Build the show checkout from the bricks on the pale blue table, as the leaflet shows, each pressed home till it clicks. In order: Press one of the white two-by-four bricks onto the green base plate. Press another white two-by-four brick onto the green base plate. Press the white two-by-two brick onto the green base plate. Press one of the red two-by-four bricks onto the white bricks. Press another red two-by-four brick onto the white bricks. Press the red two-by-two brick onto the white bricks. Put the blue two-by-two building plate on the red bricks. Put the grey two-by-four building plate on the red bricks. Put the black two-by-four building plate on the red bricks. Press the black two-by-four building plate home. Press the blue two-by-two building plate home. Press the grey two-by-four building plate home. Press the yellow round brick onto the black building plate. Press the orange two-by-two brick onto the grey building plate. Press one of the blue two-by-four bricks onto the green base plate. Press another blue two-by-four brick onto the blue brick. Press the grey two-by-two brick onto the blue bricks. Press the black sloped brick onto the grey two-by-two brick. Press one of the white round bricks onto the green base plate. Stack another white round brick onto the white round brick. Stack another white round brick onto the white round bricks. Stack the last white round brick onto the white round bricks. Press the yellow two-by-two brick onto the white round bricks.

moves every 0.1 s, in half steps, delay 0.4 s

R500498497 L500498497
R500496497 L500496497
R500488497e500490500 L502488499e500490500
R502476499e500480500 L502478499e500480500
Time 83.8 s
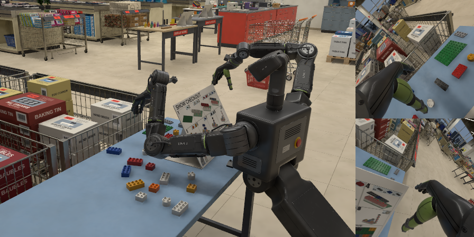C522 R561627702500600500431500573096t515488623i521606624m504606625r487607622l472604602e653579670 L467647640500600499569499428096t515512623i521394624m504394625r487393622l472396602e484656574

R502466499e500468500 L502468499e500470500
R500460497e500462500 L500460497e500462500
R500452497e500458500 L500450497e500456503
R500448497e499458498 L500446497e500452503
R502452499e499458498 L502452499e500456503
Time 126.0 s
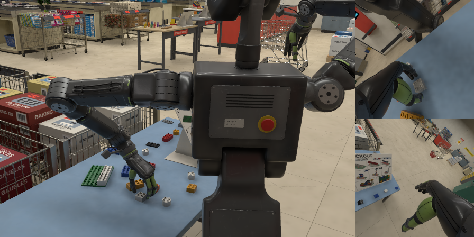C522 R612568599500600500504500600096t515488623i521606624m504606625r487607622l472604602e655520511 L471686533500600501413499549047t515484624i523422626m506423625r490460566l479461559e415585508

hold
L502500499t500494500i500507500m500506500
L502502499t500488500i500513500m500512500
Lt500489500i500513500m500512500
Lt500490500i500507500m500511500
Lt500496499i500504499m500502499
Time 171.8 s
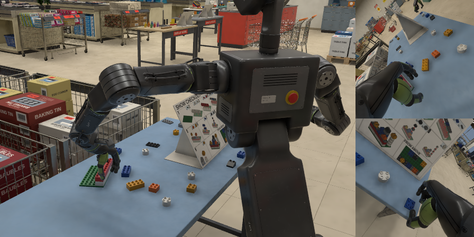C522 R608683668500600500412500547027t516518606i516576608m506544575r490540567l478539560e666635594 L441666536499600499452499412047t515484624i524423626m506422625r490460566l479461559e463566477

R500528503
R500534500
R502532499
R503522500
R503514500
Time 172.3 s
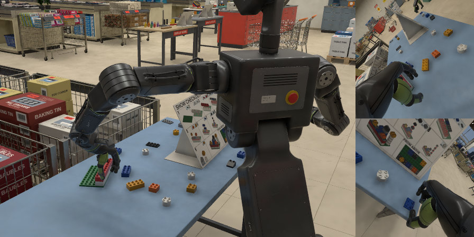C522 R607687669499600500412499547027t516518606i516576608m506544575r490540567l478539560e665636594 L441666536499600499452499412047t515484624i524423626m506422625r490460566l479461559e463566477

hold
R500502500
hold
hold
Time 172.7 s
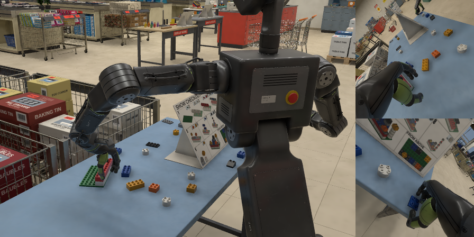C522 R608692669499600500412499547027t516518606i516576607m506544575r490540567l478539560e663637594 L441666536499600499452499412047t515484624i524423626m506422625r490460566l479461559e463566477

R502504499t501506500i501494501
Rt501512500i501489501
R502506499i501488501
Ri501495500
R503506498t500497499i501498499m500500499r500500499
Rt500502497i501493496m500500497r500500497l501501498
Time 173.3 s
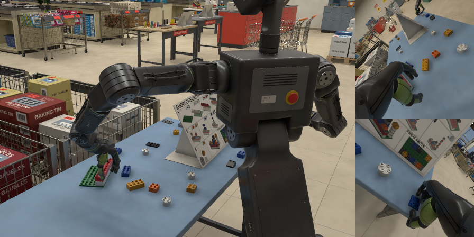C522 R607692669499600500412499547022t516521606i517572607m506544575r490540567l478539560e663637594 L441666536499600499452499412047t515484624i524423626m506422625r490460566l479461559e463566477

Rt501507497i502489495
R504500499t501510497m500500497r500500497l501501497
R505478491t501512496i502486495m500500497r500500497
R508452478t501512496m500500497r500500497l500500498
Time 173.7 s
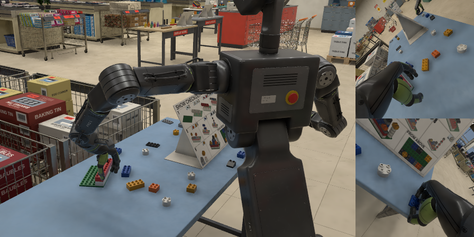C522 R607692669499600500412499547017t517524606i518567607m506544573r490540565l478539559e663637594 L441666536499600499452499412047t515484624i524423626m506422625r490460566l479461559e463566477

R515420463t501513495m500500497r500500497l500500498
R518402451i503486494m500500497r500500497l500500498
R519394443
R519392443m500500497r500501497l500501498e553464477
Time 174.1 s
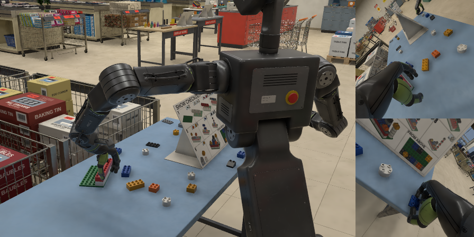C522 R608689668499600500412499547016t517525607i517567608m506544570r490540562l479540556e666636592 L441666536499600499452499412047t515484624i524423626m506422625r490460566l479461559e463566477

R519394443e548462480
R519394443m500500497l500501498e547456486
R519392443e547450489
R519392443m500501498r500501499l500501499e541450491
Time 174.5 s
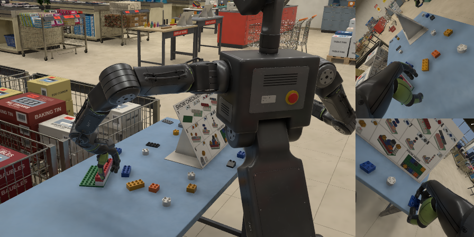C522 R611669657500600501412499547016t517525607i519566608m506544566r490540559l479540554e679629587 L441666536499600499452499412047t515484624i524423626m506422625r490460566l479461559e463566477

R517398444e532454493
R515408451497500500500
R512426463r499502499
R509446473
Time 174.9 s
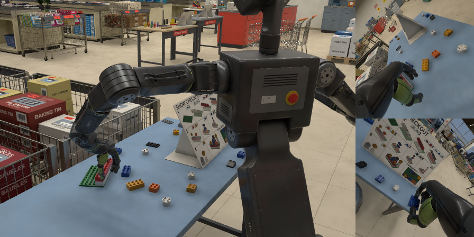C522 R615646644499600501412499547016t517525607i519566608m506544563r490541557l478541552e688619584 L441666536499600499452499412047t515484624i524423626m506422625r490460566l479461559e463567477

R505472486
R503490498
hold
hold
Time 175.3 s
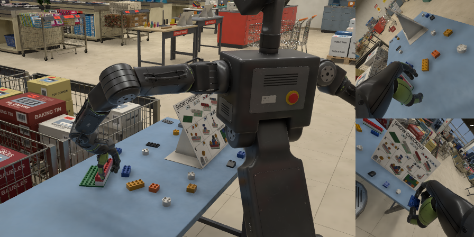C522 R618628635500600501412499547016t517525607i519566608m506545562r490542556l478542551e693612583 L441666536499600499452499412047t515484624i524423626m506422625r490460566l479461559e463567477

hold
B499505506
B496513516
B493522528
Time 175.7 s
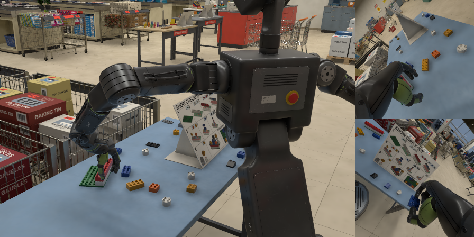C522 R618626633500600500412500547016t517525607i519566608m506545562r490543556l478542551e693612583 L441666536499600499452499412047t515484624i524423626m506422625r490460566l479461559e463567477

B491531540
L494504495 B488540550
B485547559
B483552565
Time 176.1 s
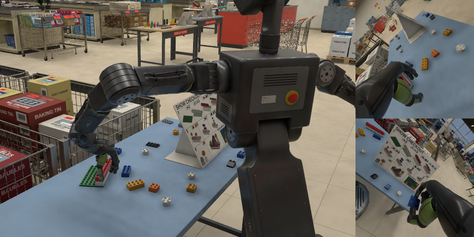C522 R613626634499600499411500545016t517525607i519566608m506545562r490543556l478542551e687612585 L439665530499600499455499411047t515484624i524423626m506422625r490460566l479461559e462566469

B481555570
B480558575
R502498496 B479559577
B479560577
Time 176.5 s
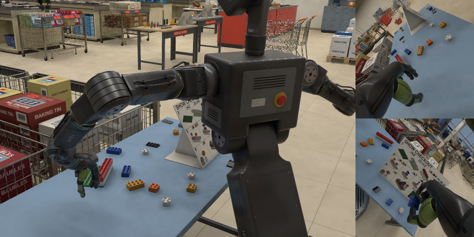C522 R581626627500600500405500530016t517525607i519566608m506545562r490543556l478542551e660612592 L425666498500600499469499405047t515484624i524423626m506422625r490460566l479461559e458567439

B480558575
B481555571
B483551565
B486545557
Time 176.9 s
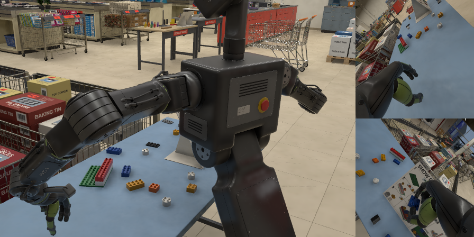C522 R540626609500600499400500508016t517525607i519566608m506545562r490543556l478542551e625612593 L417666449500600499491499400047t515484624i524423626m506422625r490460566l479461559e462567398

B488538549
B490530539
B493522528
B496513517
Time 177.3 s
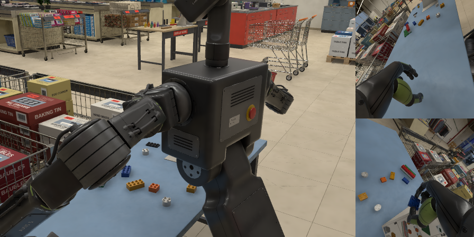C522 R507626585500600500401500488016t517525607i519566608m506545562r490543556l478542551e594612587 L419666403500600499512499401047t515484624i524423626m506422625r490460566l479461559e473566364

hold
hold
hold
hold
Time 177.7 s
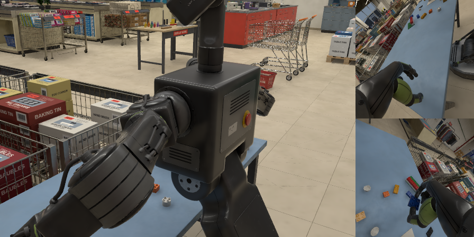C522 R492626569500600500403500477016t517525607i519566608m506545562r490543556l478542551e581612582 L424666379500600499523500403047t515484624i524423626m506422625r490460566l479461559e481566350

hold
hold
hold
hold
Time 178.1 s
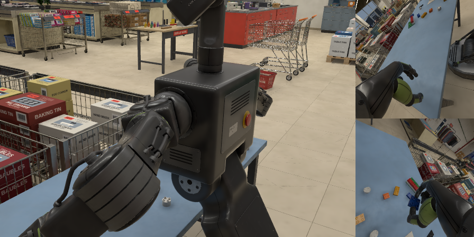C522 R492626570500600499403500477016t517525607i519566608m506545562r490543556l478542551e581612582 L425666380500600499523499403047t515484624i524423626m506422625r490460566l479461559e480567350

hold
R475520504500504500500
R448542505500508500500t502513494
R425560508500510500500e443532508
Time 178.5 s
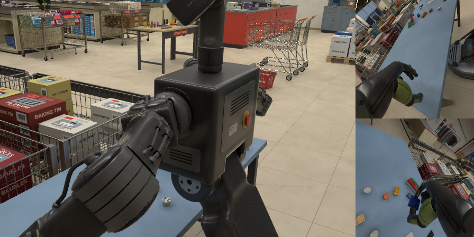C522 R491626570500600500403500477016t517525607i519566608m506545562r490543556l478542551e581612582 L424666379500600499523499403047t515484624i524423626m506422625r490460566l479461559e480567350

R409574507500512500500e424560496
R402580507498514501500e417570484
R399582507500516503500
R398582506501516502500
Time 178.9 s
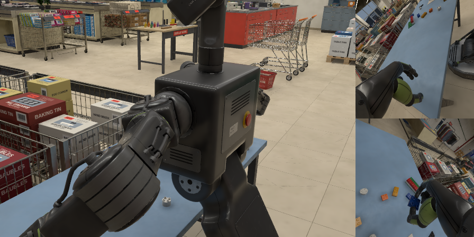C522 R485632570500600500402500480016t518525607i519567608m506545562r490543556l478542551e574614584 L425666379500600499523499403047t515484624i524423626m506422625r490460566l479461559e480566350

R400582504501514502500
R400580504501514502500
R401580506501516502500
R405578505501516502500
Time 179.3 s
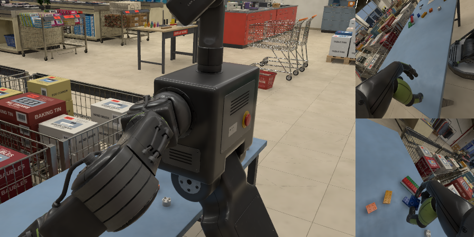C522 R461651572501600499400501492016t519525607i519567608m506545562r490543556l478542551e555628580 L424666379500600499523499403047t515484624i524423626m506422625r490460566l479461559e480567350

R414572503501512502500
R431556503502510503500
R451538502502508503500
R477520503
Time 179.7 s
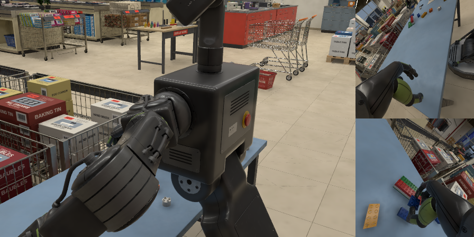C522 R442667572501600499400501501016t519525607i519567608m506545562r490543556l478542551e537636572 L424666379500600499523499403047t515484624i524423626m506422625r490460566l479461559e480567350

R494506502
hold
hold
hold
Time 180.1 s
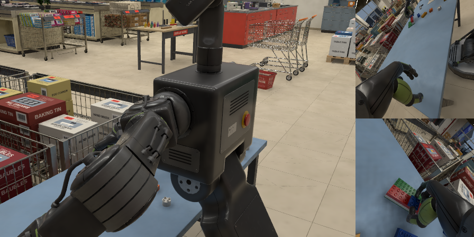C522 R429678572500600500400500507016t519525607i519567608m506545562r490543556l478542551e527637567 L424666379500600499523499403047t515484624i524423626m506422625r490460566l479461559e480566350

hold
R502502503483498501500
R502504506471494502500
R503504508478496502500
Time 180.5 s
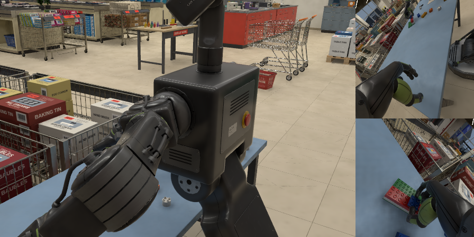C522 R429678572500600500400500507016t519525607i519567608m506545562r490543556l478542551e528638567 L424666379500600499523499403047t515484624i524423626m506422625r490460566l479461559e481566350

hold
R501500502
hold
hold
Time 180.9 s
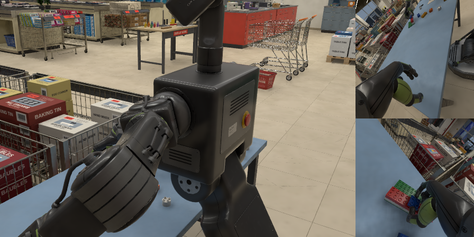C522 R429679573499599486400500505016t519525607i519567608m506545562r490543556l478542551e527637568 L424666379500600499523499403047t515484624i524423626m506422625r490460566l479461559e480567350

hold
hold
hold
R503500500
R504500499
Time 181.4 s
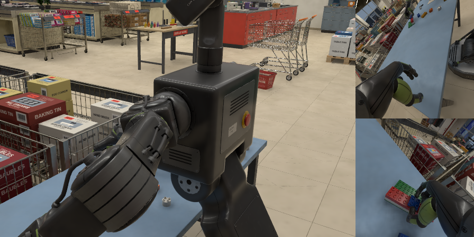C522 R429679573499599486400500505016t519525607i519567608m506545562r490543556l478542551e527637568 L424666379500600499523499403047t515484624i524423626m506422625r490460566l479461559e480567350

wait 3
R501500502498498501500
R501502502t499513494
R501504502
R503504500
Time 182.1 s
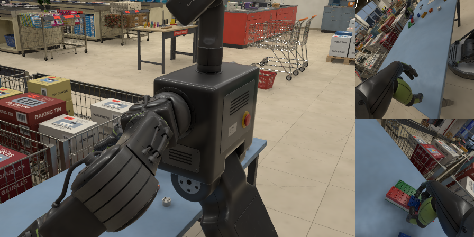C522 R429679572499599486400500505016t519525607i519567608m506545562r490543556l478542551e527637568 L424666379500600499523499403047t515484624i524423626m506422625r490460566l479461559e480567350

R503508500
R504510502
R504508502
R504506502499500498500
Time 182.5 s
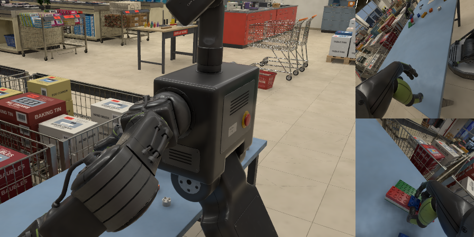C522 R429680573499599485400499504016t518525607i519567608m506545562r490543556l478542551e527637568 L424666379500600499523499403047t515484624i524423626m506422625r490460566l479461559e480567350

hold
hold
hold
R503500500
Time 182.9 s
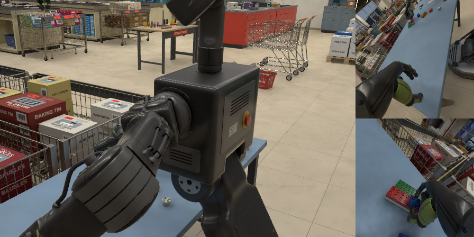C522 R429680573498599485400499504016t518525607i519567608m506545562r490543556l478542551e527637568 L424666379500600499523499403047t515484624i524423626m506422625r490460566l479461559e480567350

R503494500
R501492502500504500500
R501494502500506500500
hold
R502498499
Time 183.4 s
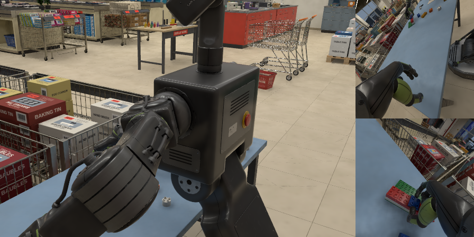C522 R429679572499599485400500504016t518525607i519567608m506545562r490543556l478542551e528637568 L424666379500600499523499403047t515484624i524423626m506422625r490460566l479461559e480567350

hold
hold
R503502500497500502500
R503504500
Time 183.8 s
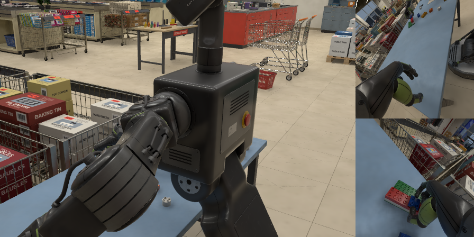C522 R429679572499599485400500507016t518525607i519567608m506545562r490543556l478542551e528637568 L424666379500600499523499403047t515484624i524423626m506422625r490460566l479461559e480567350

R501506502
R501504502
R503506500
R504510502
R503508500
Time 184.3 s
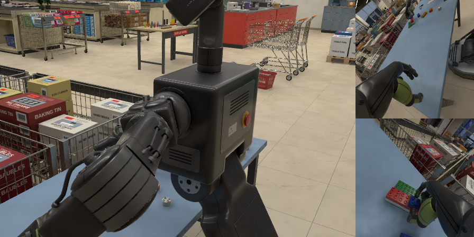C522 R429680572498599484400499507016t518525607i519567608m506545562r490543556l478542551e528637567 L424666379500600499523499403047t515484624i524423626m506422625r490460566l479461559e480567350

R503504500
Rt500512495
hold
hold
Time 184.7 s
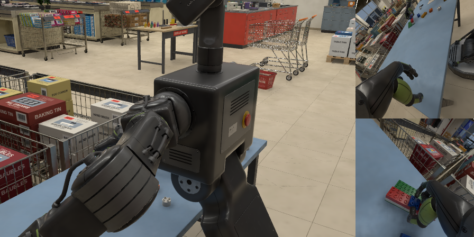C522 R429680572497599484400498507016t518525607i519567608m506545562r490543556l478542551e528637567 L424666379500600499523499403047t515484624i524423626m506422625r490460566l479461559e480567350

R503502500t501509497i501489495 L475490510500490500500t500506500i500494500m500494500
R503498500t500503499i500496499 L443482521500478500500t500514500i500486500m500486500
R501496502t500499500i500501500 L414476533500468500500
R503492500t500496500i500503500 L398472538500462500500
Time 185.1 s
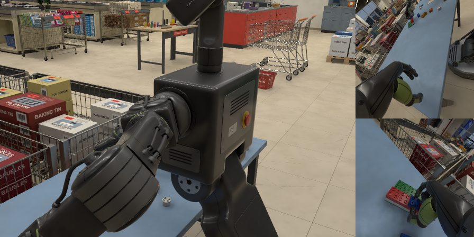C522 R429680572497599484400499507016t518525607i519567608m506545562r490543556l478542551e528637567 L424666379500600499523499403047t515484624i524423626m506422625r490460566l479461559e480567350

R514478492t499494500i500506500 L391468542500458500500
R530468477501498502500t499494499i499509499m500499505r500498504l501498503 L388468541498458501500
R557464456504492502500i498506499m500498507r500499504l500499503 L394472539500460503500
R582466436507486499500m500499508r500498507l500499504 L403476537500462503500
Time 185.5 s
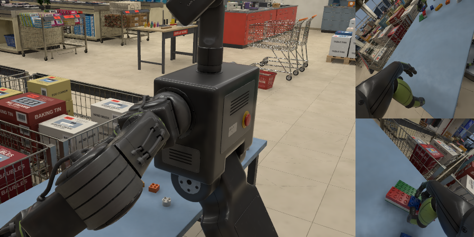C522 R429679572498599484400499507019t518523607i518569609m506545562r490543556l478542551e528637568 L404661386501600499547499411074t515498624i524409626m506409625r490460566l479461559e472566351

R595468427509482498500t499500500m500500506 L432494527500470503500
R597472423509480498500m500500505r500500503 L462514517501480502500
R597474420509480498500r500500502l500500502 L483514508500488500500
R596474421509482498500r500500502e571496493 L497504502498496501500
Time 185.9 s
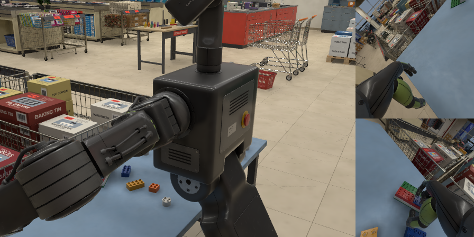C522 R440672564498599487400498502026t517518606i517576608m506543569r490541560l478541555e540639568 L384656393501600499568499426075t515498624i524409626m506409625r490460566l479461559e459566355

R592476426507484499500e565496490
R583482434507484499500r500500502l501500501
R562498449504486499500
R540510467504490499500
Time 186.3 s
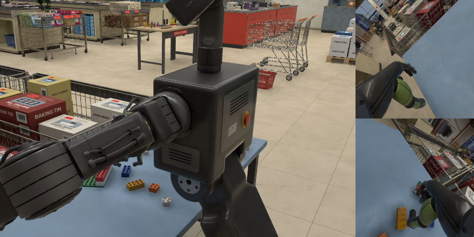C522 R460667547500600495401499488026t516518606i516576608m506543574r490540564l478540557e556638568 L378659395501600500575499434075t515498624i524409626m506409625r490460566l479461559e454568357

R519510485l500499501
R508504497
hold
Rl501499501
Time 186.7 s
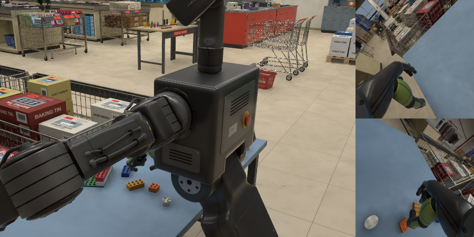C522 R474666536500600499402499479026t516518606i516576608m506543574r490540566l478540558e566637566 L378659395500600499575499433075t515498624i524409626m506409625r490460566l479461559e454568357

hold
B501496494
B503489482
B505481469
B506473458
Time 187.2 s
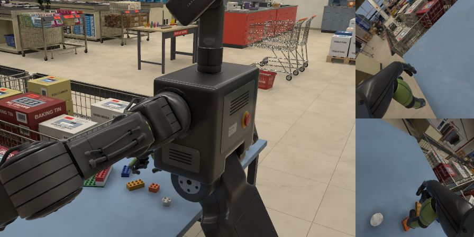C522 R475666535500600500402500478026t516518606i516576608m506543574r490540567l479539560e567637566 L378659395500600499575499433075t515498624i524409626m506409625r490460566l479461559e454568357

B507466448
L502496506 B508461438
B509457430
B509453426
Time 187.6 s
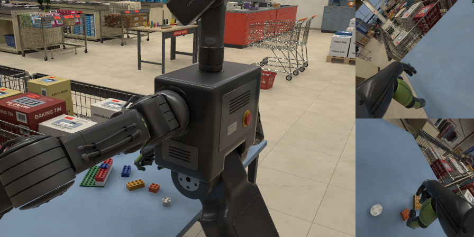C522 R485666549500600500401500488026t516518606i516576608m506543574r490540567l479539560e578636570 L374659419500600499567500426075t515498624i524409626m506409625r490460566l479461559e448568370

B510452424
B510451422
B509452424
B508455428
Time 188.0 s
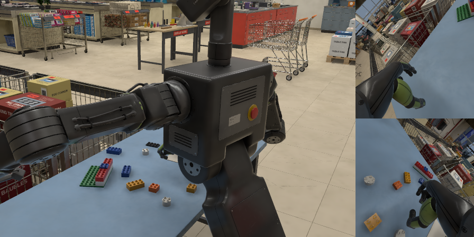C522 R510666574500600499400500509026t516518606i516576608m506543574r490540567l479539560e604637574 L374659470500600499550499414075t515498624i524409626m506409625r490460566l479461559e436568405

B508459435
B508464442
B507470451
B505477462
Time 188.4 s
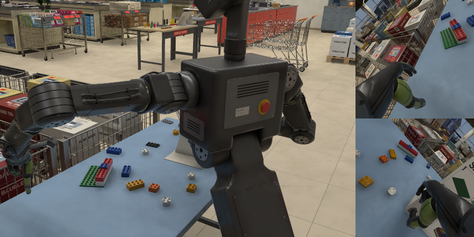C522 R538667592500600499404500529026t516518606i516576608m506543574r490540567l479539560e633637573 L385659517500600499532499405075t515498624i524409626m506409625r490460566l479461559e432568446

B504484475
B502492488
B503496493
B507495487
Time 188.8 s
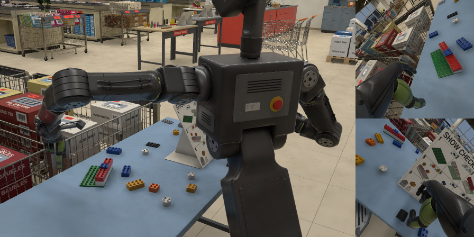C522 R561667601500600499410500543026t516518606i516576608m506543574r490540567l479539560e652637569 L398659550499600499518499402075t515498624i524409626m506409625r490460566l479461559e434568473

B514490474
B520485461
B526479450
B530475441
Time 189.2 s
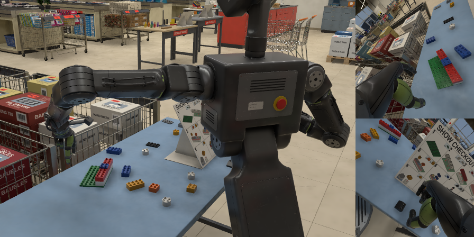C522 R566666603500600500411500546026t516518606i516576608m506543574r490540567l479539560e656637568 L401659557500600500514500401075t515498624i524409626m506409625r490460566l479461559e435568480

B533472433
B536469427
B538468424
B538467423
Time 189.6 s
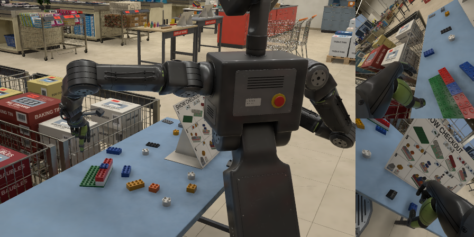C522 R583666615500600500419500558026t516518606i516576608m506543574r490540567l479539560e667637566 L413659593499600500500500400075t515498624i524409626m506409625r490460566l479461559e435568511

B537468424
B536469427
B534472433
B530475440
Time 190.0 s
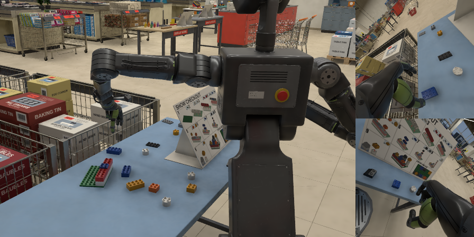C522 R615666628500600500436500577026t516518606i516576608m506543574r490540567l479539560e683637561 L446659649499600499475499403075t515498624i524409626m506409625r490460566l479461559e445568558

B525479449
B520484461
B514489473
B507494485
